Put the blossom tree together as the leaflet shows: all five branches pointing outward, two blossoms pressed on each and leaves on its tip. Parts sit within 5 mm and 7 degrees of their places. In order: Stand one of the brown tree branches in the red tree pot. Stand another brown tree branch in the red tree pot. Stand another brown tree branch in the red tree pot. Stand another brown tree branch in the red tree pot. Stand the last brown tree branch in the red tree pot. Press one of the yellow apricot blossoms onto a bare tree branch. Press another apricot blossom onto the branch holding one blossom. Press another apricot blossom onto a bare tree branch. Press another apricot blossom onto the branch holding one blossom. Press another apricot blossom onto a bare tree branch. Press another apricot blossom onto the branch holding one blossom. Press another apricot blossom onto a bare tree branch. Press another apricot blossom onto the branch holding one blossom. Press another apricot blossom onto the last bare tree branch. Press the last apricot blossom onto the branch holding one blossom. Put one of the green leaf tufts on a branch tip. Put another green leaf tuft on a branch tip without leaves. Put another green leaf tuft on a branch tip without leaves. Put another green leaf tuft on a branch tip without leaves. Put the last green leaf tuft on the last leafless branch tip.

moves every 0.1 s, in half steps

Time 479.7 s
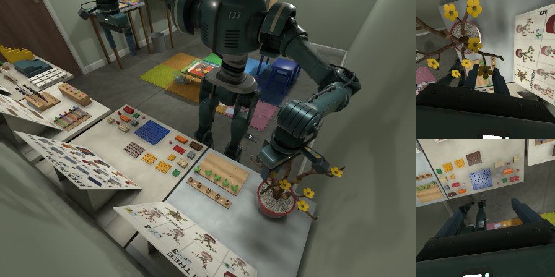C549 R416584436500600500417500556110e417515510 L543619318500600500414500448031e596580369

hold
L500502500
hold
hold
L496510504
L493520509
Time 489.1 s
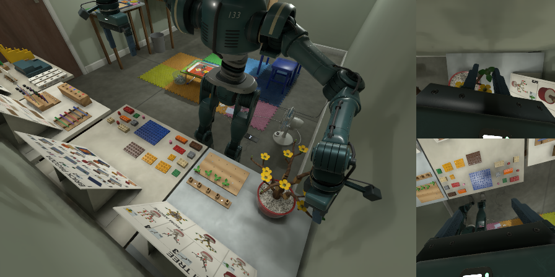C549 R416584436500600500417500556110e417515510 L578635294523594475427500432031e603582372

L502508498500500500505
L500502500
hold
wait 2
L500492500
L500484500
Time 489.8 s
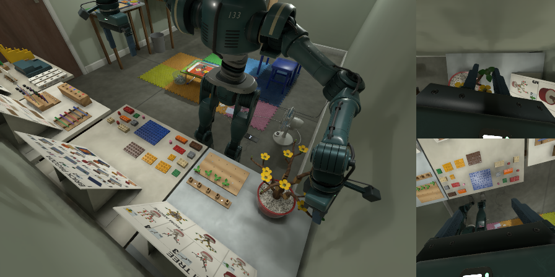C549 R416584436500600500417500556110e417515510 L578635294524594475427500432031e603582372

L500478500
L500480500
L502484500
L502488502
L500494502
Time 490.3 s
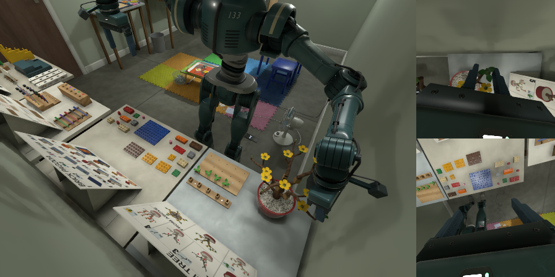C549 R416584436500600500417500556110e417515510 L578630294524594475427500432031e604581372

hold
hold
L498500498502500500500
L498502498510500505500
L498504496521500508500
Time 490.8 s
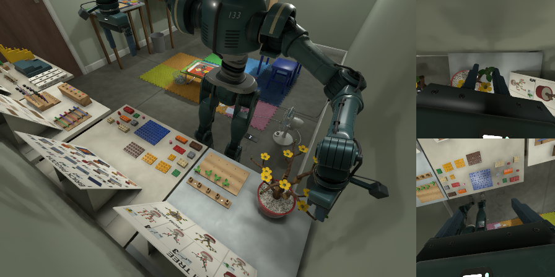C549 R416584436500600500417500556110e417515510 L578630294522595478427501432031e602581372

L500506494525500510500
L498506494523500510500
L498508498514500505500
L498512500
L502514500
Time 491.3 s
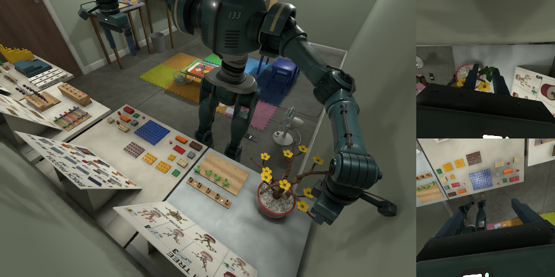C549 R416584436500600500417500556110e417515510 L577632293517598494427508432031e592580368

L502516500
L500514500
L500514500
hold
hold
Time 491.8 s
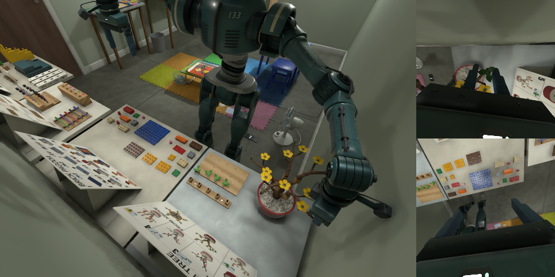C549 R416584436500600500417500556110e417515510 L578635294517598493427508432031e592581368

L500504498
hold
hold
L500504498500500502515
L500504498500500502507
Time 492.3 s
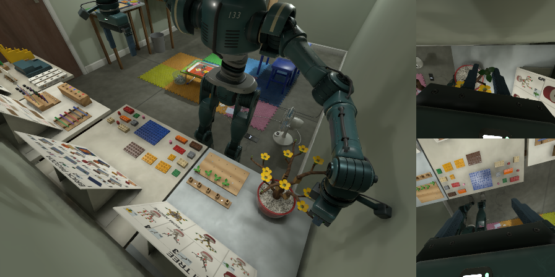C549 R416584436500600500417500556110e417515510 L578635293516598494427508432036e592581368

hold
L500500500
L500496500
L498484500
L496472500
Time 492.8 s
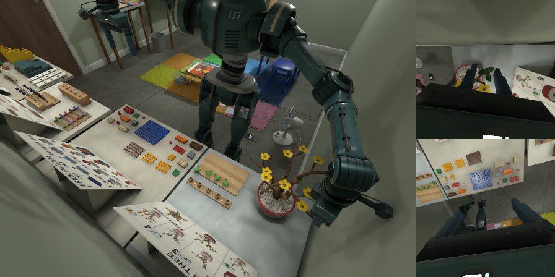C549 R416584436500600500417500556110e417515510 L577634293516598494427508432038e592581368

L490460505
L479452512
L454448528
L431446542
L418452553500496498500
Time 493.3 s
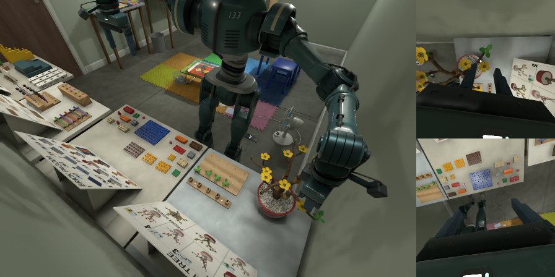C549 R416584436500600500417500556110e417515510 L566620300516598493427507432038e594579368

L411462559498492498500
L405478564496486498500e488506497
L405494568496484498500e481504493
L409514570496482498500e481502493
L414532571496480496500e477498492
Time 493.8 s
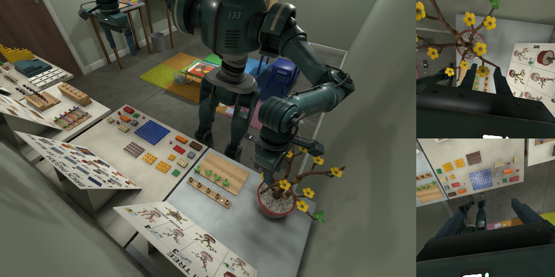C549 R416584436500600500417500556110e417515510 L542618318520598491437506423038e591579367

L421552569496478496500e475508494
L431568568496476496500
L441582565496474496500
L451588558494476497500
L458594554494476497500
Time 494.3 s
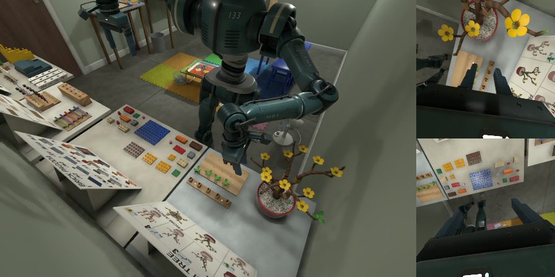C549 R416584436500600500417500556110e417515510 L526638335526596491456503410038e583587367

L466600551496476494500
L474604544496478494500e471546510
L481608540496480496500e473544512
L487612533496482496500
L490610529498484496500
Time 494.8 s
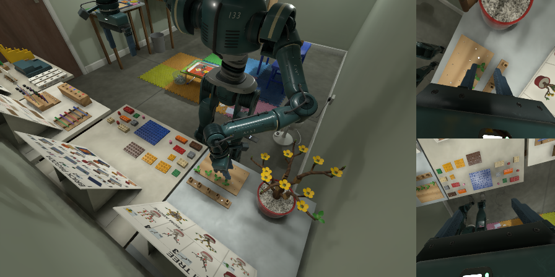C549 R416584436500600500417500556110e417515510 L521667346532595493474501404038e575600370

L496600520498488498500
L499586512498492498500
L498558506
L498532502
L500514500
